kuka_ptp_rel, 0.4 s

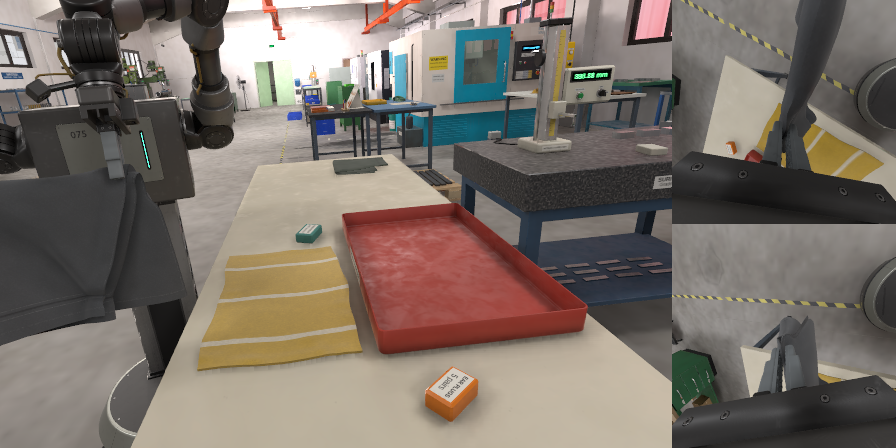R joints 137 16 -115 94 -71 24 78, 578 -140 322, 34 0 -94, -94 0 -34, 6. L joints 143 4 -126 92 -55 31 -93, 577 81 321, 34 0 -94, -94 0 -34, 7. Torso joints 644. Base. Camera 1291 213 444, -89 29 -35, 33 94 -7

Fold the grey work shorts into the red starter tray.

R: PTP_REL {A1 0.18, A2 0.13, A3 0.15, A4 0.40, A5 -0.06, A6 -0.05, A7 0.27}
R: GRIP(4.4)
L: PTP_REL {A1 0.21, A2 0.10, A3 0.16, A4 0.37, A5 -0.05, A6 -0.09, A7 0.23}
L: GRIP(4.9)
SET_base({forward 115.1, left 0.1, turn_left 0.09})
